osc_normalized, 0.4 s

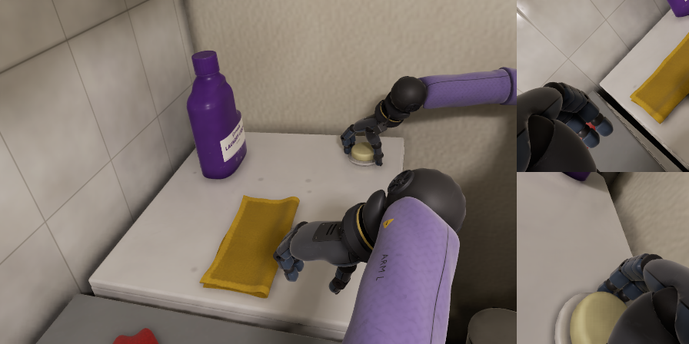R 517 -526 13, 2 0 -100, 83 -56 2, 72, tips 17 -5 105, 26 83 107, 7 83 107. L 518 7 151, 17 -2 -99, -97 15 -17, 40, tips 17 -13 105, 26 -68 106, 7 -68 106. Camera 413 397 580, 32 -78 -54, -94 -30 -13

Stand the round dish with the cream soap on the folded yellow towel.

[0.042, 0.094, 0.219, -0.001, -0.009, 0.029, -0.39, 0.000, 0.000, 0.000, 0.000, 0.000, 0.000, 0.000, 0.000, 0.000, 0.000, 0.000, 0.001, 0.000, 0.000, 0.000, 0.03, 0.000, 0.000, 0.000, 0.000, 0.000, 0.000, 0.000, 0.000, 0.000]
